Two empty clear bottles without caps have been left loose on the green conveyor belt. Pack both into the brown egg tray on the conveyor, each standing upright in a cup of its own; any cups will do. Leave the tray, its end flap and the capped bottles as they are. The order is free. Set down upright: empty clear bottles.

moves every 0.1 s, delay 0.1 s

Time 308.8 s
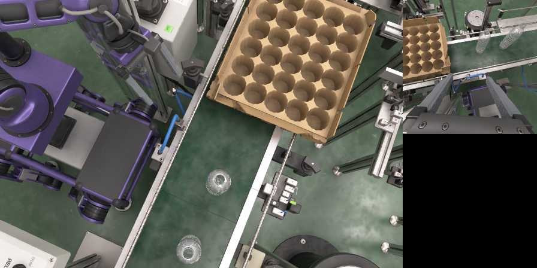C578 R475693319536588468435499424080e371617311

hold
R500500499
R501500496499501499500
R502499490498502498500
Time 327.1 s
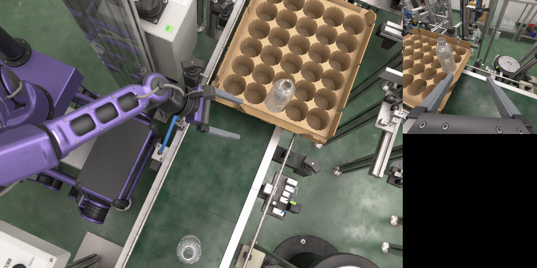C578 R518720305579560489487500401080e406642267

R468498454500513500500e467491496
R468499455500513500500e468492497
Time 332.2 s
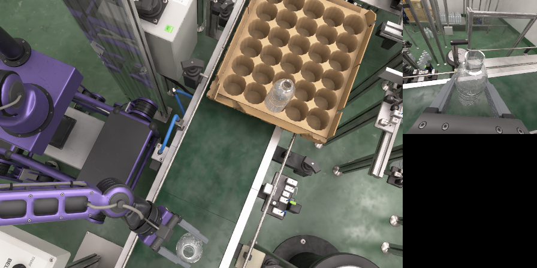C578 R494717230565560453441500419058e375642258

R513465540500490500500
R514476546500488500500
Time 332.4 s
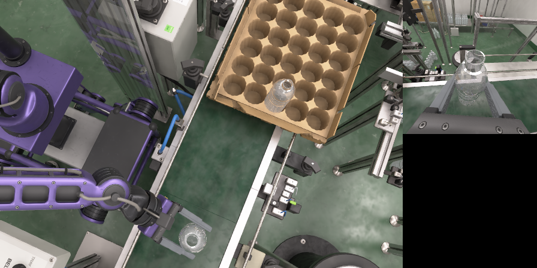C578 R496708237568560458447500415058e373635266

R515485551500487500500
R515492554500487500500
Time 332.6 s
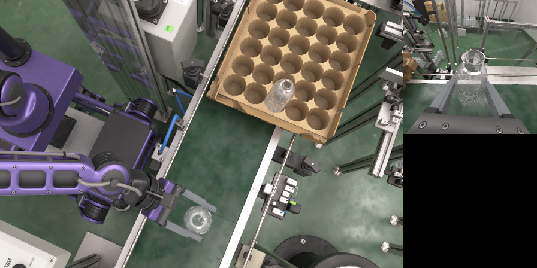C578 R500704248572560464456499410058e373632271

R516497555501487500500
R516499555501486500500
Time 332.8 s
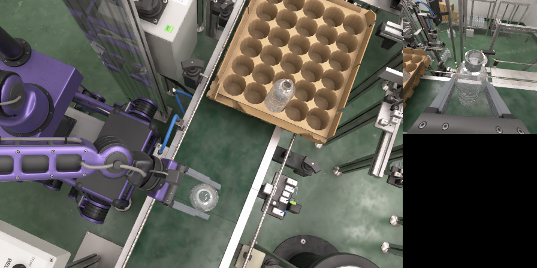C578 R503702260574560471465499407058e374630273

R516500555500486499500
R515500555500486499500e515502498
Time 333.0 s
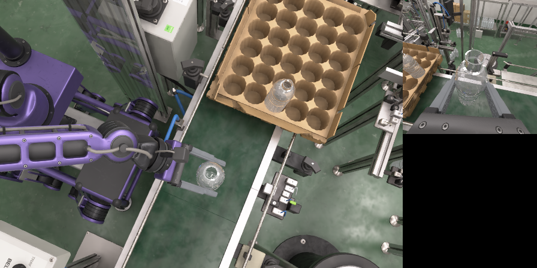C578 R507702272577560480475500403058e376630274

R515500556500486500500e517502498
R515500555501487500500e520502500
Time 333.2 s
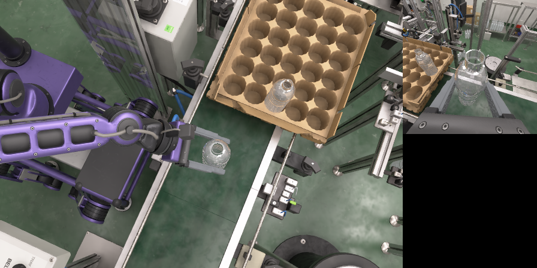C578 R510702285579560488485500401058e380630274

R515500555500488500500e522503501
R514501554500488500500
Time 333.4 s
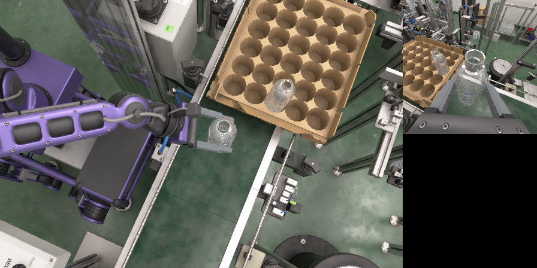C578 R513702297580560496495500400058e384630274

R514500554500489500500
R515500554501490500500
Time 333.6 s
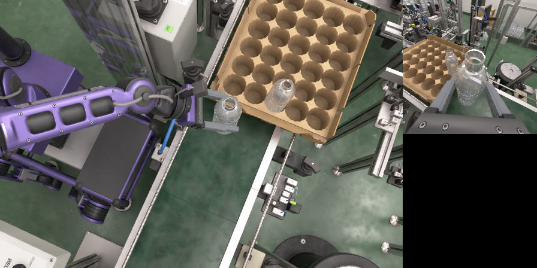C578 R516702309580560503504500400058e389631274

R515500555501493500500
R514501553500495500500
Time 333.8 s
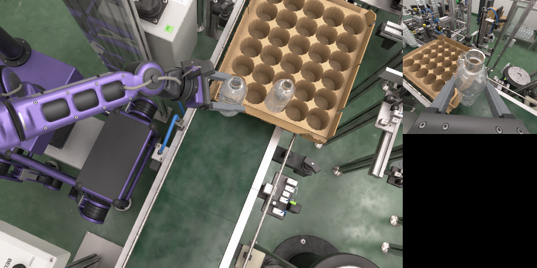C578 R520703321579560509510500401058e396632276

R512507548
R511514539
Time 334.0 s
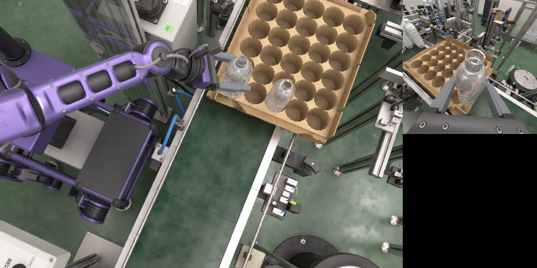C578 R523703333579560511513500401058e403632279

R507520526
R503523512
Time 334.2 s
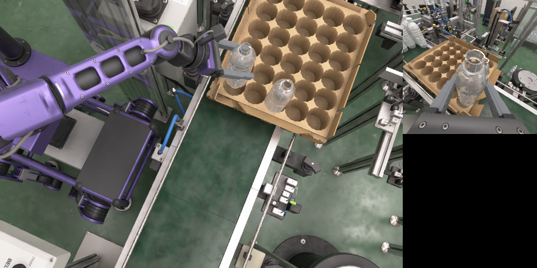C578 R525707341579560511513500401058e410634282

R500515503
hold
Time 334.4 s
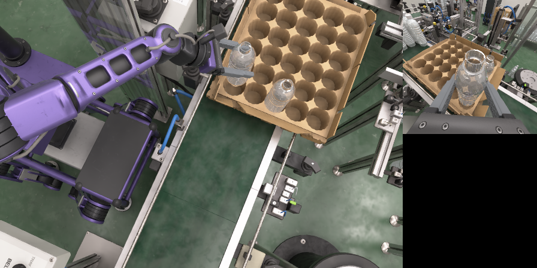C578 R526712342579560511513500401058e415637282

hold
hold
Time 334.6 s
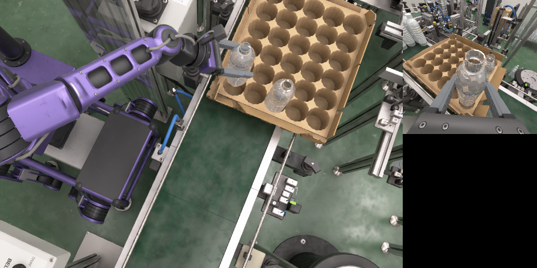C578 R525712342579560511513500401058e416637282

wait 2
R500510500
R499522499
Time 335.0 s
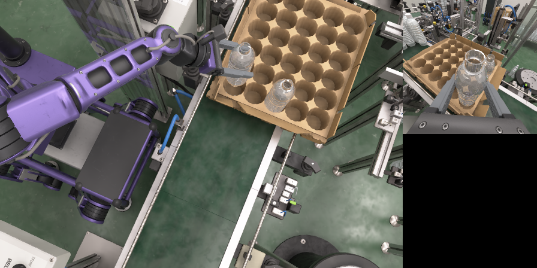C578 R525712342579560511513500401058e416637282

R499529500
R499530500
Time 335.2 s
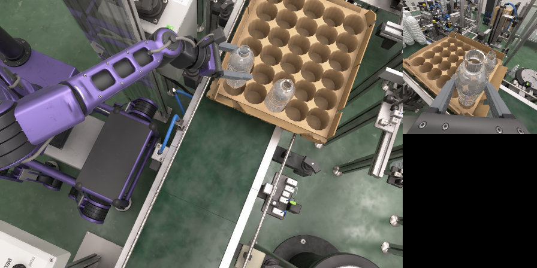C578 R525716342579560511513500401058e418640280

R500530500
R500527500
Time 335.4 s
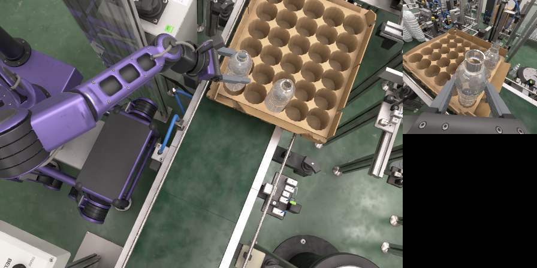C578 R525723342579560511513500401058e422644278

R500523500
R499519500
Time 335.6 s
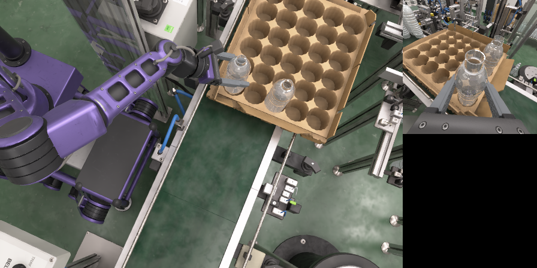C578 R525729342579560511514500401058e426649276

R499515500
R500511500
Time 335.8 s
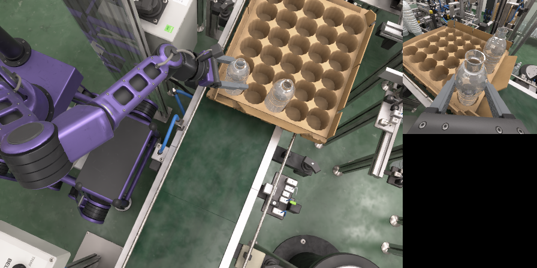C578 R525733342579560511513500401058e428652275

hold
hold
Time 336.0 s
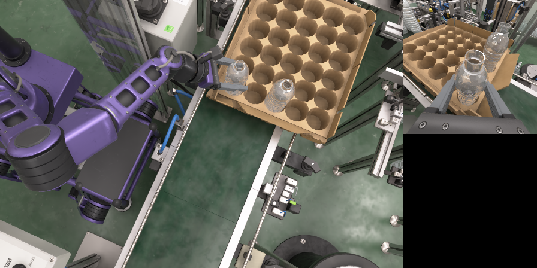C578 R525736342579560511513500401058e429654274

hold
R499501500500500501523
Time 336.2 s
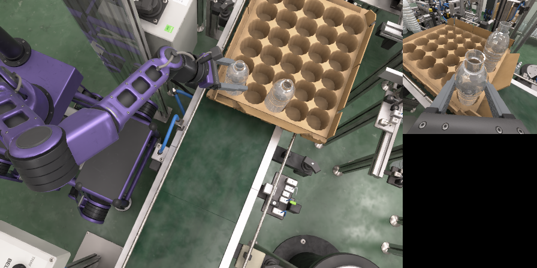C578 R525736342580560511513500401058e430654274

hold
R500501500
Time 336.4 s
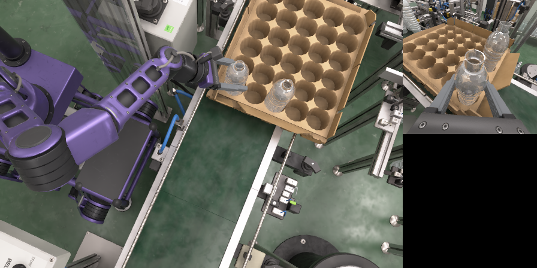C578 R525736342579560511513500401066e430654274

hold
hold
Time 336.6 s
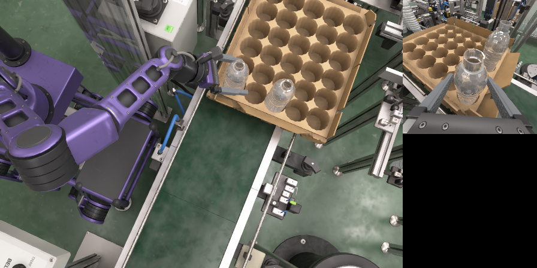C578 R525736342579560511513500401080e430654274

hold
R494496499
R484488497
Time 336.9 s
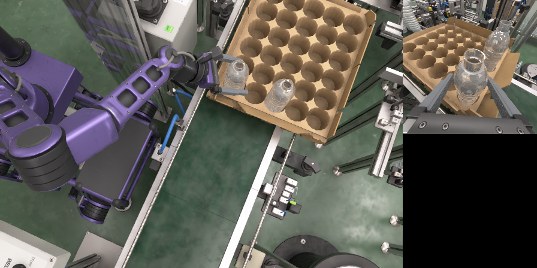C578 R525736342579560511513500401080e430654274

R474480496
R467475496
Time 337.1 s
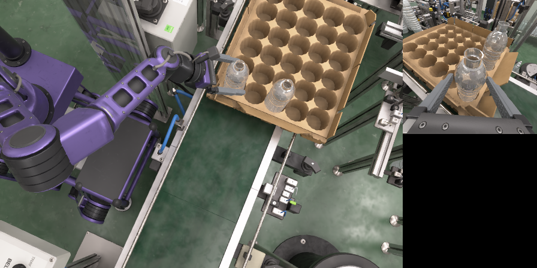C578 R522734342579560511513501401080e426651274

R466474495
R467474495
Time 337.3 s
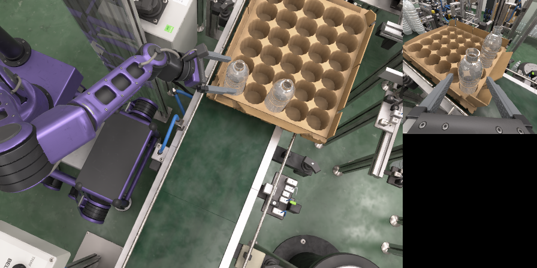C578 R515729341579560511514500401080e419645273

R472479496500500500500
R478484497
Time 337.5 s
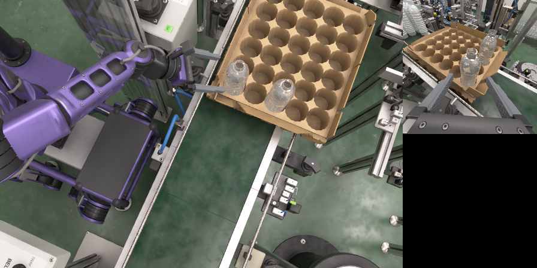C578 R507723340579560511513500401080e410639274

R486490498
hold
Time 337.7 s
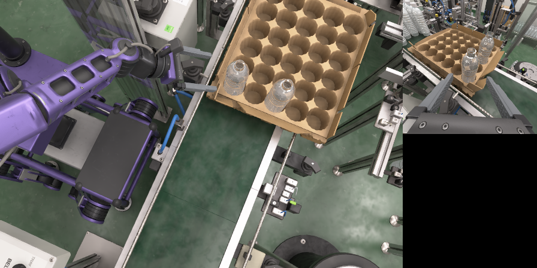C578 R502719339579560511513500401080e403635275

R500499500
hold
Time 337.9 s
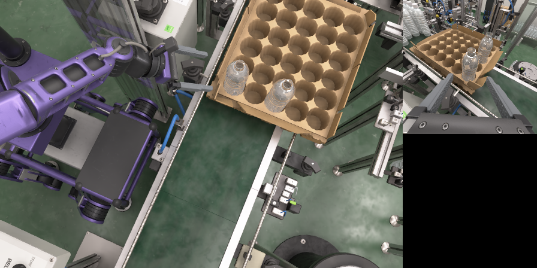C578 R500718339579560511513500401080e401634276

hold
hold
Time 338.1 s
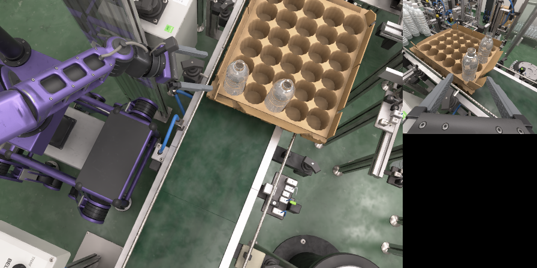C578 R500718339579560511513500401080e401633276

hold
hold
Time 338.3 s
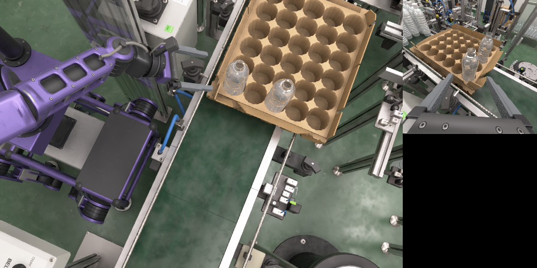C578 R500718339579560511513500401080e401633276

hold
hold
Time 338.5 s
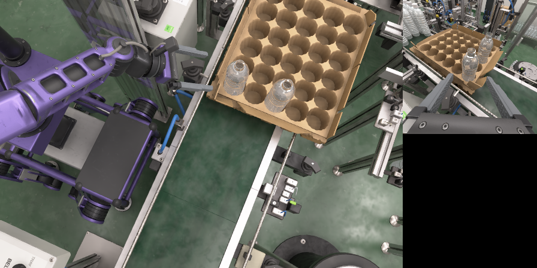C578 R500718339579560511513500401080e401633276

hold
hold
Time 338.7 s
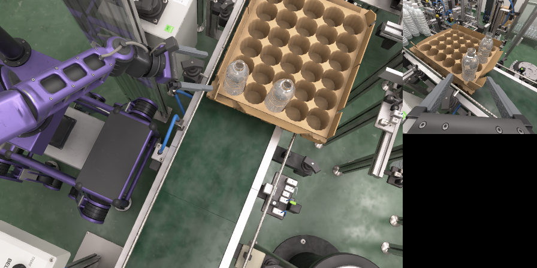C578 R500718339579560511513500401080e401633276

hold
hold
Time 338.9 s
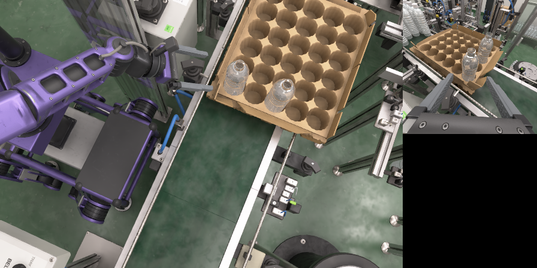C578 R500718339579560511513500401080e401633276

done
